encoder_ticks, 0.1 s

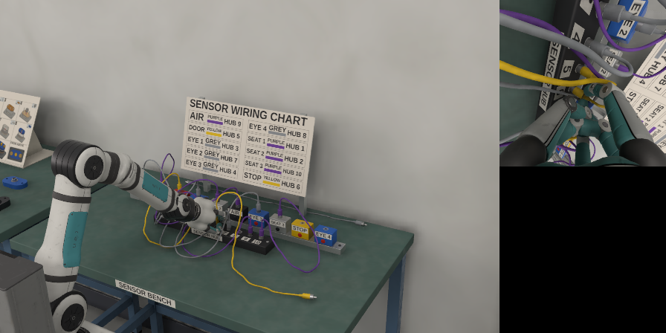R joints 3 16 118 -20 -11 52, 718 -13 63, 83 3 -56, 48 -55 68, 24, tips 0 23 110, 15 -4 146, -16 -18 81, -7 10 147, -23 -7 146. Torso joints 514. Base. Camera -739 -1058 1034, 78 48 -40, 52 -85 -3
2077,2228,3396,1818,1926,2636,24,0,23,110,15,-4,146,-16,-18,81,-7,10,147,-23,-7,146,514,0,0,2048

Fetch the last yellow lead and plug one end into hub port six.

2081,2174,3445,1797,1934,2642,27,0,28,100,15,-4,146,-13,-17,93,-11,13,147,-23,-7,146,514,0,0,2048
